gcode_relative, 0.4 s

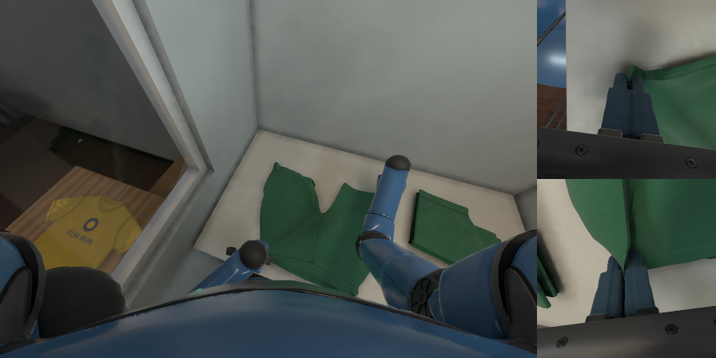R 510 -521 47, 0 -30 -95, 32 90 -29, 7. L 253 28 26, 16 -6 -98, 93 -33 17, 3. Base. Head 0 57. Camera 100 0 811, 54 0 -84, 0 -100 0

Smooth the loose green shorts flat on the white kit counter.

T1 G91 G1 X0.8 Y1.0 Z-4.8 A-10.2 B3.1 C-0.3 S6.1
T2 G91 G1 X0.0 Y0.0 Z0.0 A0.0 B0.0 C0.0 S1.9
